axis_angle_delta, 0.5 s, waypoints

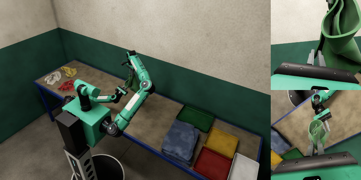R 606 -33 482, 0 1 -100, 34 94 1, 11. L 639 37 328, 90 -13 42, -1 -96 -27, 12. Base. Camera -572 -878 1470, 64 44 -63, 56 -83 0

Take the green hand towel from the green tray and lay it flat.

right position: 0.0 0.0 0.0; gripper: 0.6
left position: 0.4 -0.3 0.1; gripper: 0.0
